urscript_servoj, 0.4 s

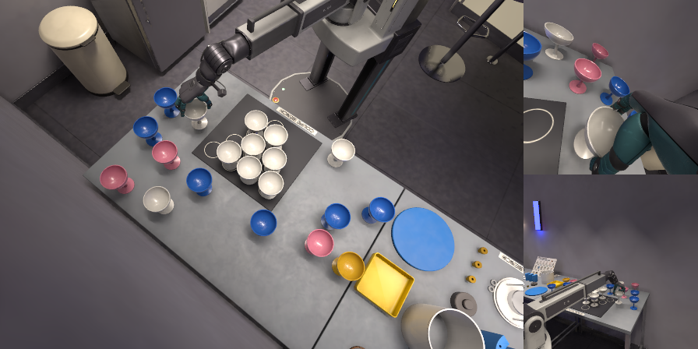R joints -12 95 192 -17 -61 29, 818 129 125, 1 1 -100, 97 -23 0, 83, tips 15 -1 122, 24 98 121, 6 96 123, -8 30 72, -16 30 63. Torso joints 630. Base. Camera 940 718 981, -22 -27 -94, -85 52 5
servoj([-0.2070, 1.6529, 0.192, -0.2890, -1.0669, 0.5073])
rq_move(28)
set_thumb([0.015, -0.001, 0.122])
set_index([0.024, 0.098, 0.121])
set_middle([0.006, 0.096, 0.123])
set_ring([-0.008, 0.030, 0.072])
set_little([-0.016, 0.030, 0.063])
set_torso([0.630])
set_base([0.000, 0.000, 0.0000])

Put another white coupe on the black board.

servoj([-0.3787, 1.6842, 0.182, -0.5021, -1.2570, 0.9376])
rq_move(69)
set_thumb([0.015, 0.007, 0.122])
set_index([0.024, 0.094, 0.122])
set_middle([0.006, 0.092, 0.123])
set_ring([-0.008, 0.028, 0.067])
set_little([-0.016, 0.030, 0.059])
set_base([0.000, 0.000, -0.0001])
